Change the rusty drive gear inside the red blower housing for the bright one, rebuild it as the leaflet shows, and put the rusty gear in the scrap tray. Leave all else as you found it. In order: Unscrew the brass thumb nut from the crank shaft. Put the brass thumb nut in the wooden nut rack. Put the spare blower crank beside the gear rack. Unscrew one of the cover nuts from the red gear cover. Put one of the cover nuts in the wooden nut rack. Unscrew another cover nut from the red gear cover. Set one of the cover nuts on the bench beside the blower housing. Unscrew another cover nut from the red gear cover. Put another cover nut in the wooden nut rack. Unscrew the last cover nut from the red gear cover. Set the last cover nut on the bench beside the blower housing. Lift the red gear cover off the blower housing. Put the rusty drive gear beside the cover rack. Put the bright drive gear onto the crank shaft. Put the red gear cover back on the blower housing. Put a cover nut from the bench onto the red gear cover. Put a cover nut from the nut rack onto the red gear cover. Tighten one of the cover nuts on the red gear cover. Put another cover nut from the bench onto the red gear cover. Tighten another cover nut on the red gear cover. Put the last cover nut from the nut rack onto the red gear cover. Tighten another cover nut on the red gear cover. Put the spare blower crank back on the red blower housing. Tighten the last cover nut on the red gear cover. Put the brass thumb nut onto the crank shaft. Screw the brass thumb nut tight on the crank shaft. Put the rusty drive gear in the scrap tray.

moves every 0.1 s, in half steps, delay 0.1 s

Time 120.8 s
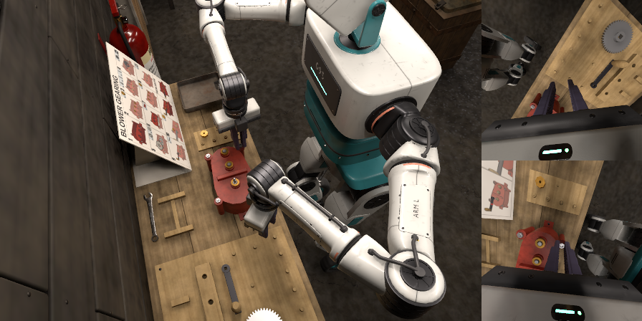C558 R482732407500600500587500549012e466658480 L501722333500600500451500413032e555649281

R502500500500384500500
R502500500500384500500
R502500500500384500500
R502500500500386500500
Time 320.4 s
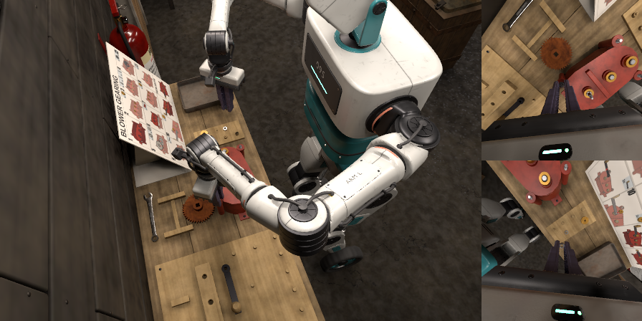C558 R472726440500600500410500544012e479657515 L466733359501600500539500592014e516648306

L497500504502616502500e500506498
L497500504502618500500
L497500506502618500500e500502500
L499500506502618500500
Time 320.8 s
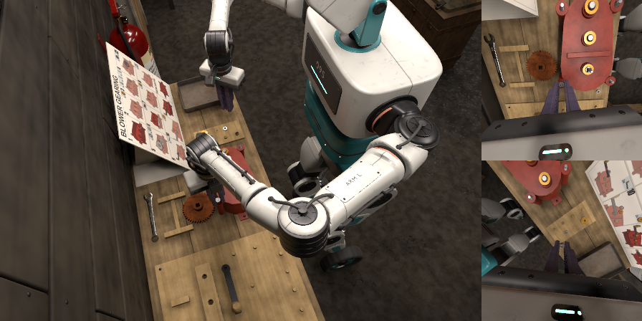C558 R472725440500600500410500544012e479657515 L466733359500600499596500528014e516650306

L499500506502618500500
L499500506502616500500e500508498
L501500506502616500500
L501500504502618500500e500500500
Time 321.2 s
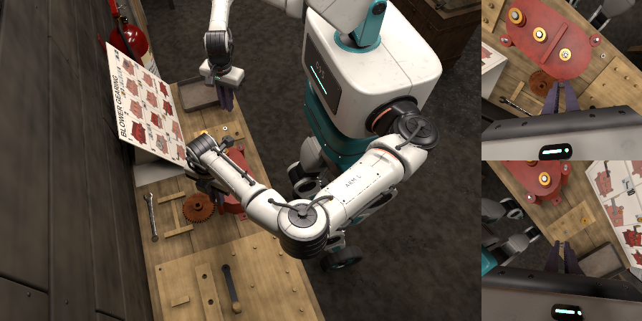C558 R472725440500600500410500544012e479657515 L466733359500600499583500444014e516651306

L501500504502618500500
L501500504500618500500
L501500504500618500500e500502500
L504500503500616498500
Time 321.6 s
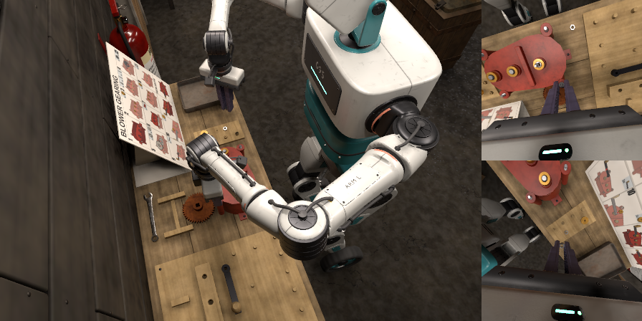C558 R472725440500600500410500544012e479658515 L466733359499600500508500400014e517652306

L504500503500616498500
L502500502500590498500
L502500500500544500500
hold
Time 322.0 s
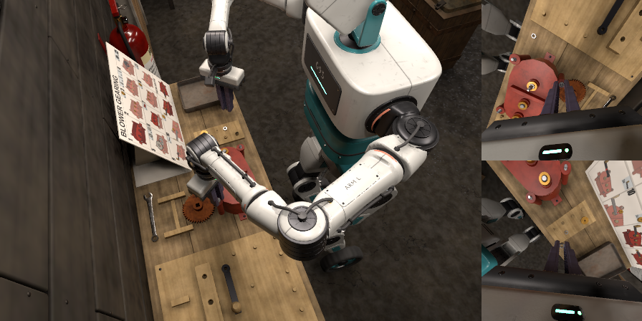C558 R472725440500600500410500544012e479658515 L466733360500600500439500420014e516653306

L502500500
L502500500500500498500
hold
hold
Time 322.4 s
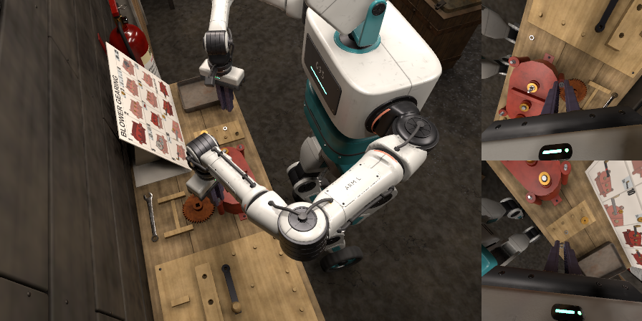C558 R472725440500600500410500544012e479658515 L466733360500600500438500422014e517654305

L502500500500500500514
L502500500500500500507
hold
hold
hold
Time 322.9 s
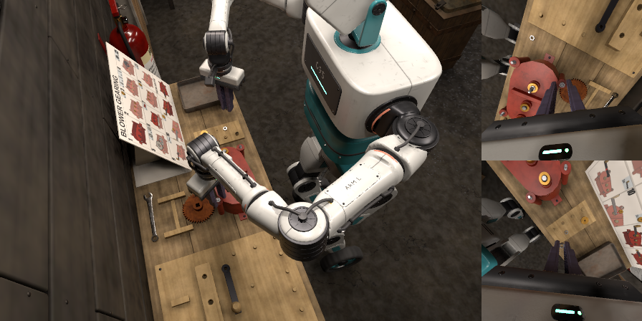C558 R472725440500600500410500544012e479658515 L466733360500600500438500422021e517654305

hold
L500500500500472500500e497492504
L500500500500426500500
L500500500500394500500
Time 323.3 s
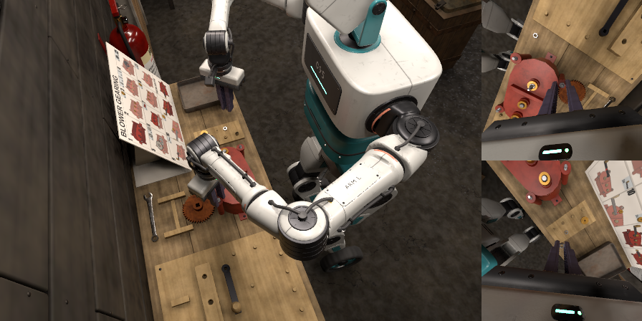C558 R472725440500600500410500544012e479657515 L466734360500600500451500413021e517653306

L500500500500384500500e502494498
L498500500500384500500
L500500502500384500500
L500500500500384500500e500496500
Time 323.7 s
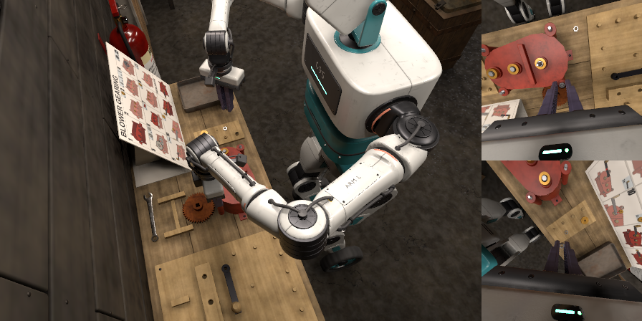C558 R472725440500600500410500544012e479658515 L466734360500600500535500406021e516652306

L500500500500384500500
L500500500500382500500e500490502
L500500500500382500500
L500498500500384500500
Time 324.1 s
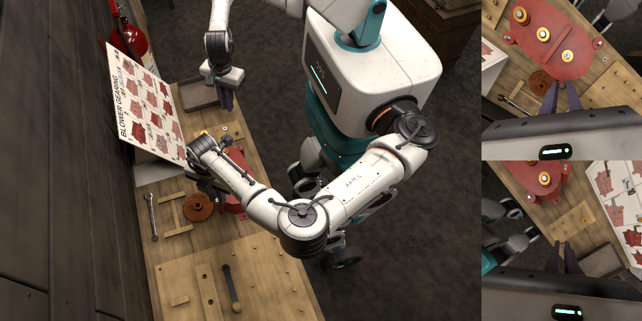C558 R472726440500600500410500544012e479657515 L466734360500600500595500468021e516651306

L500500500500384500500e500492502
L500502500500384500500
L500500500500384500500
L502500500500382498500e500492502
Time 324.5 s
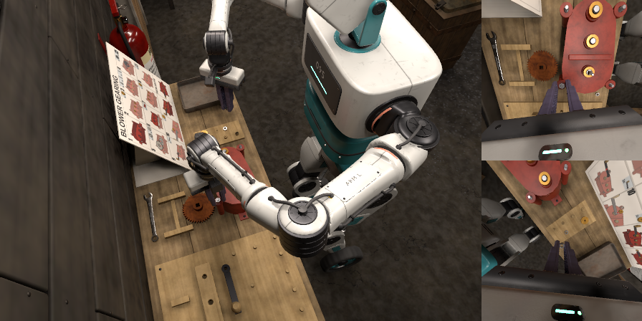C558 R472725440500600500410500544012e479657515 L466734360499600500585500553021e516650306

L500500500500382498500
L500500500500384500500
L500500500500384500500e500492502
L500500500500382500500
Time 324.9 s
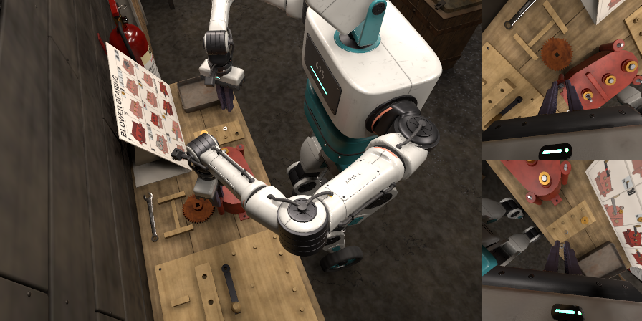C558 R472725440500600500410500544012e479657515 L466734360500600500513500599021e516649306

L498498500500382500500
L500500500500384500500e500492502
L500500500500384500500
L502500500500384500500e502488500
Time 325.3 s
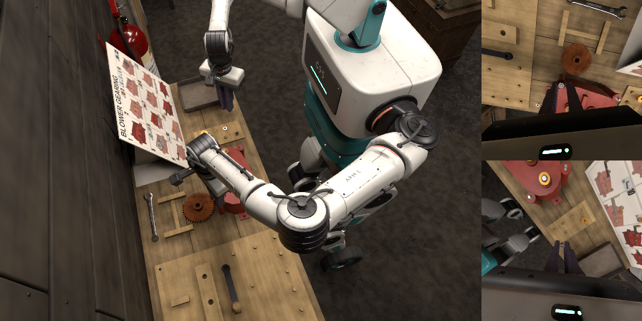C558 R472725440500600500410500544012e479657515 L466734360500600500431500573021e516647307

L500500500500384500500
L500500500500384500500e499488504
L500500500502382500500
L500500500500408500500
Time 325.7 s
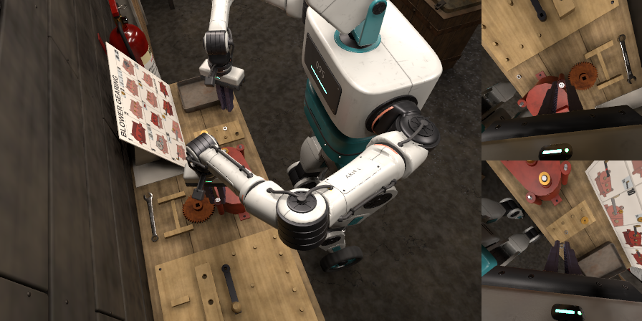C558 R472725440500600500410500544012e479657515 L466734360500600500400500493021e516645308

L500500500500456500500
hold
hold
L500500500500502500479
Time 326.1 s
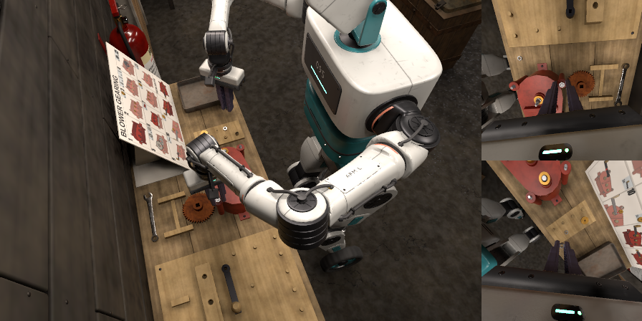C558 R472725440500600500410500544012e479657515 L466734360500600500407500463021e516644308

hold
L500500500500500500500
hold
L500500500500508500500
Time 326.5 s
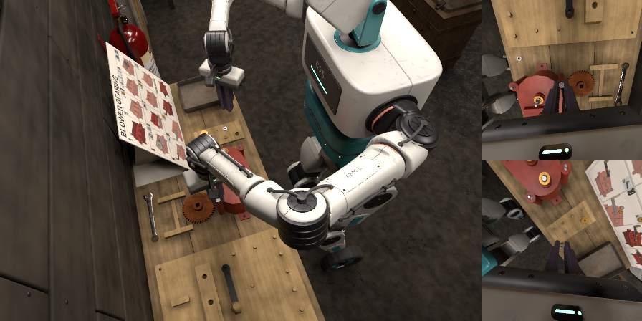C558 R472725440500600500410500544012e479657515 L466734360500600500407500463012e516644308

L500500500500550500500e500496502
L500500500500594500500
L500500500500612500500
L500500498500616500500
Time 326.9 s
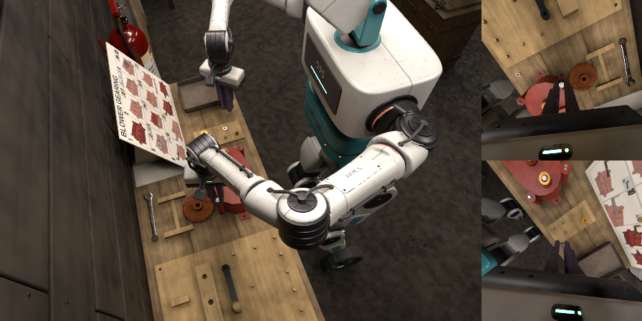C558 R472725440500600500410500544012e479657515 L466734360500600500400500510012e516645308

L498500500500616500500e500506498
L498500500500616500500
L498500500500616500500
L498500500500616502500e500506498
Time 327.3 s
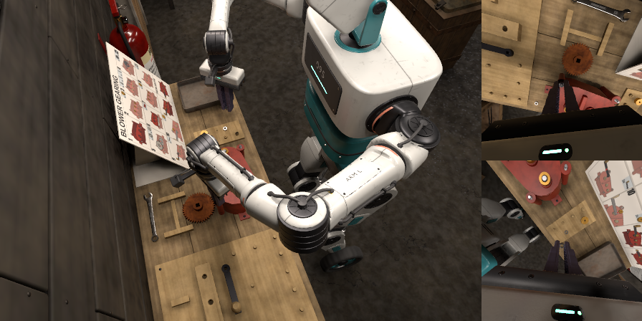C558 R472725440500600500410500544012e479657515 L466734360500600500444500583012e516647307

L498500500502616500500
L498500502502616500500e503504496
L498500502500616502500
L498500502500618502500
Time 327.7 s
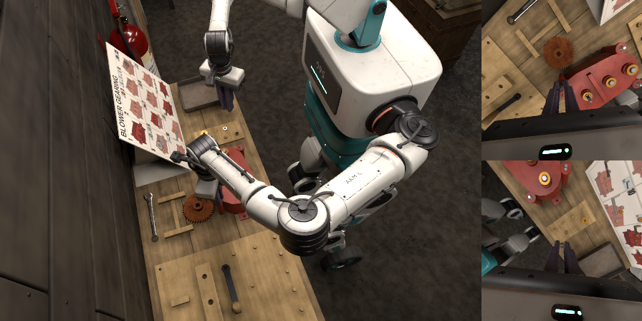C558 R472725440500600500410500544012e479657515 L466734359501600500528500596012e516649306

L497498504502618500500e498504502
L497498504502616500500
L497498504502616500500
L499498504502618500500e503504496
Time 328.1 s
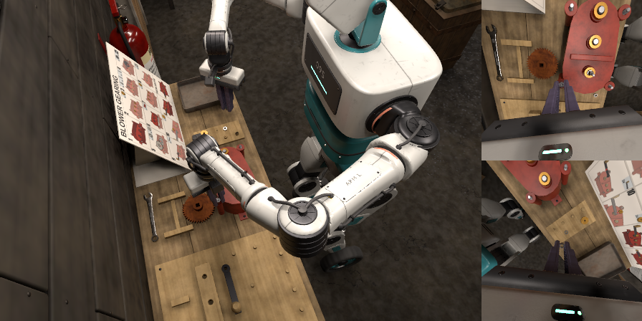C558 R472725440500600500410500544012e479657515 L466734359500600500592500539012e516650306

L499498504502618500500
L499498504502616500500
L499498504502616500500e500500500
L501498504502618500500
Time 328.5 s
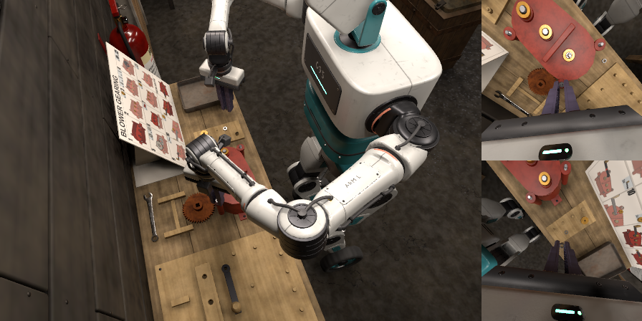C558 R472725440500600500410500544012e479657515 L466734359500600500588499453012e516652306

L501498504502618500500
L501498504502616500500e503504496
L502498502500616500500
L502498502500618500500
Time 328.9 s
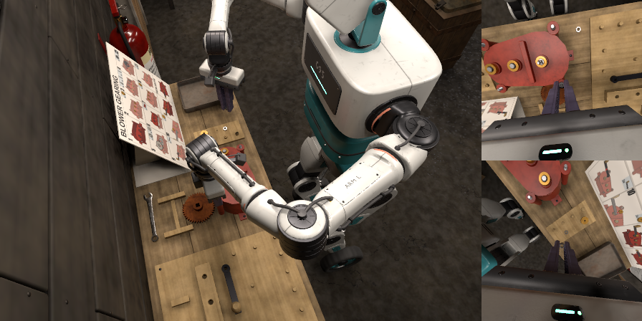C558 R472725440500600500410500544012e479657515 L466734359500600500520500402012e516652306

L502498502500618500500e503504496
L502498500500608500500
L502498500500566500500
L502498500500524498500
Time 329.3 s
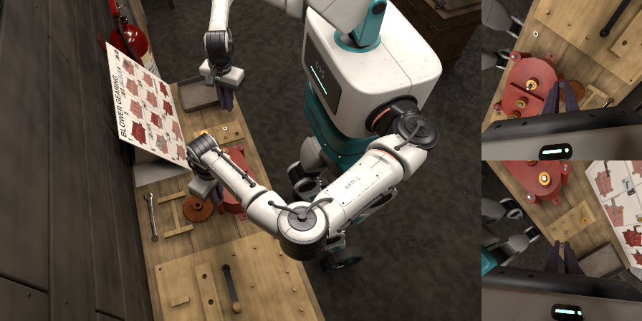C558 R472725440500600500410500544012e479657515 L466734360500600500442500418012e516653306

hold
L502498500500500500500
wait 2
L502498500500500500514
L502498500500500500509
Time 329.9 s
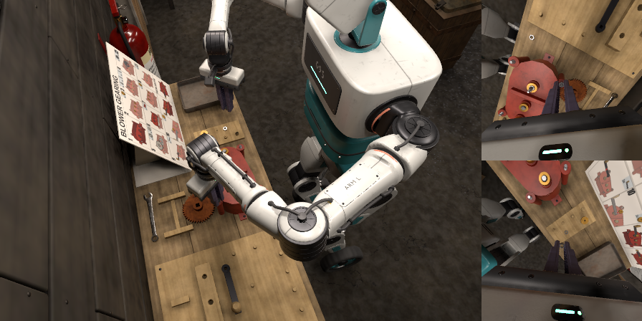C558 R472725440500600500410500544012e479657515 L466734360500600500438500421012e516654305

hold
hold
hold
hold
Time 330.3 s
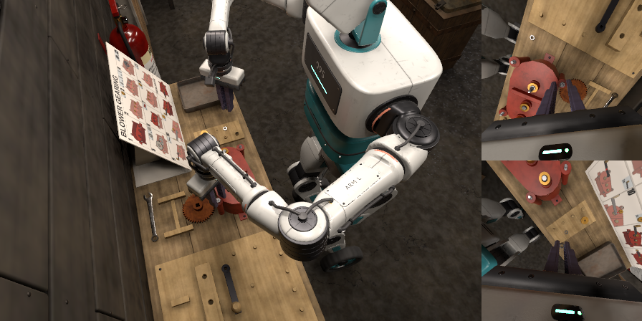C558 R472725440500600500410500544012e479657515 L466733360500600500438500421022e517654305

L500500498500492500500
L500500500500450500500e502492498
L500500500500408500500
L498500500500390500500
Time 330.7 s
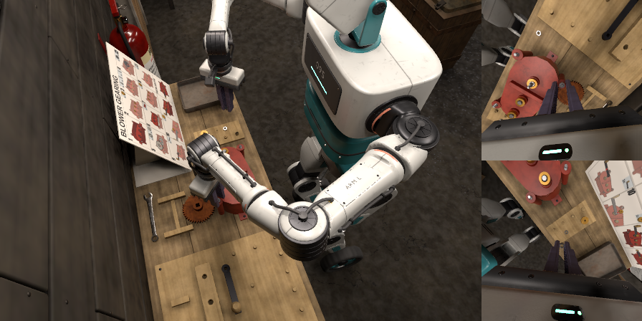C558 R472726440500600500410500544012e479657515 L466734360500600500460500408021e517653305

L500500500500386500500e497494504
L500500500500384500500
L500500500500384500500
L500500500500384500500e502494498
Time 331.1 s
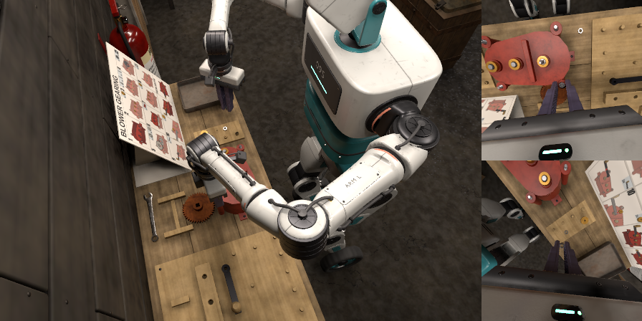C558 R472725440500600500410500544012e479657515 L466734360500600500544500410021e516652306

L500500500500384500500
L500500502500386500500e500490502
L500500500500386500500
L500500500500386500500
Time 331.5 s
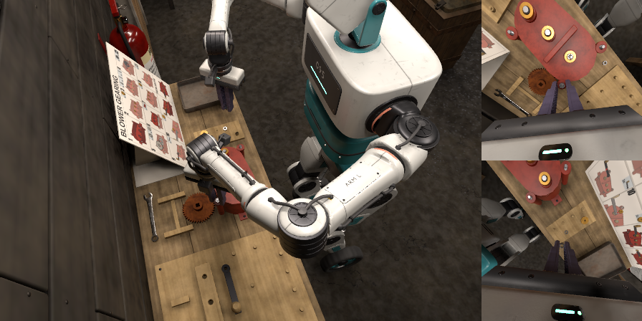C558 R472725440500600500410500544012e479657515 L466734360500600500597500476021e516651306

L500500500500384500500e502494498
L500500500500384500500
L500498500500386500500
L500500500500386500500e500492502
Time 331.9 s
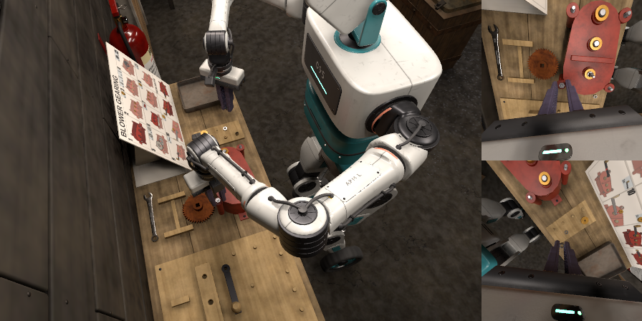C558 R472725440500600500410500544012e479658515 L466734360500600500581500559021e516650306

L500500500500384500500
L500500500500384500500e500492502
L500500500500386500500
L500500500502386500500e500492502
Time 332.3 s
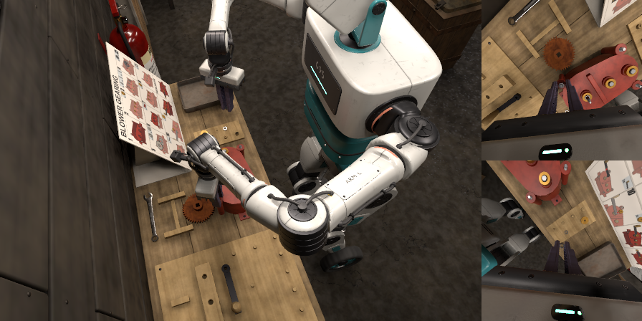C558 R472725440500600500410500544012e479658515 L466734360500600500506501600021e516649307

L500500500502384500500
L500500500500384500500
L500500500500386498500e500492502
L500500500500386500500
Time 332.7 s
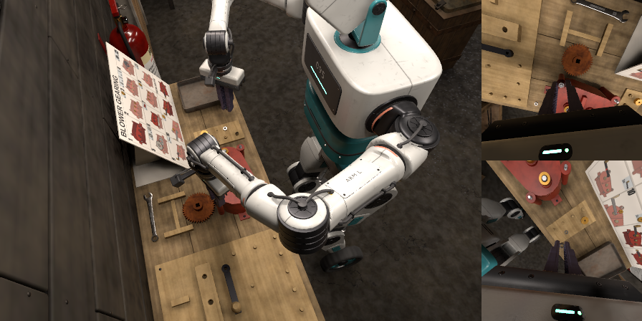C558 R472725440500600500410500544012e479658515 L466734360500600500428500569021e516647307

L500500500500392500500e502488500
L500500500500434500500
L500500500500476500500
hold
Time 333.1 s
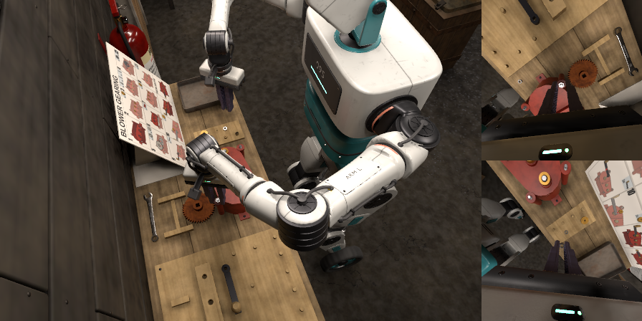C558 R472725440500600500410500544012e479657515 L466734360500600500401500514021e516645308

L500500500
L500500500500502500479
hold
hold
hold
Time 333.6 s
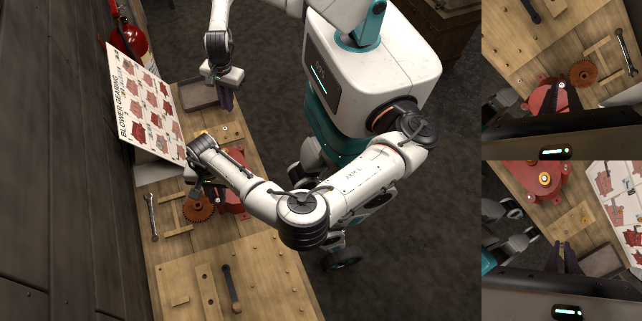C558 R472725440500600500410500544012e479657515 L466734360500600500401500514021e516645308

hold
hold
L500500500500508500500
L500500500500548500500
